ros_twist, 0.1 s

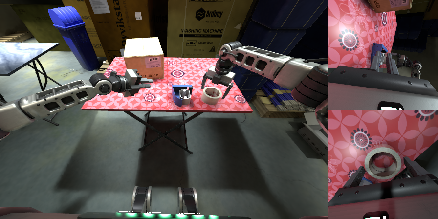R 589 -248 53, 1 0 -100, -64 -77 0, 110. L 561 84 122, 59 -70 -40, 5 -46 88, 18. Camera 118 2 450, 65 1 -76, 2 -100 0

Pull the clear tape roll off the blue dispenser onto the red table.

right_twist: {linear: {x: -0.050, y: 0.013, z: 0.163}, angular: {x: 0.00, y: 0.00, z: 0.00}}
right_gripper: {position: 0.110}
left_twist: {linear: {x: 0.000, y: 0.000, z: 0.000}, angular: {x: 0.00, y: 0.00, z: 0.00}}
left_gripper: {position: 0.058}
